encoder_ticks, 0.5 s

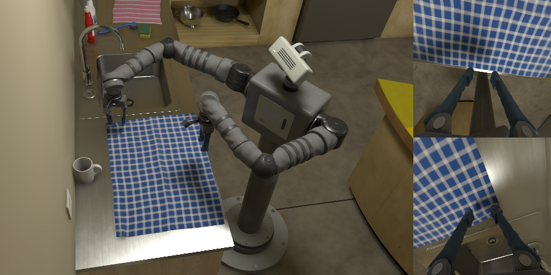R joints 109 79 -111 83 -120 106 -68, 472 -606 67, 0 0 -100, 61 -79 0, 44. L joints 92 -11 -77 93 -134 128 20, 344 -182 146, 0 0 -100, -62 -79 0, 44. Camera 1343 523 1567, -55 -38 -75, -64 76 8
3283,2945,787,2994,682,3257,1274,44,3089,1922,1171,3105,524,3509,2279,44

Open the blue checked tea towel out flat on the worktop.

3233,3001,768,2969,710,3172,1073,44,3090,1921,1171,3104,524,3510,2279,44
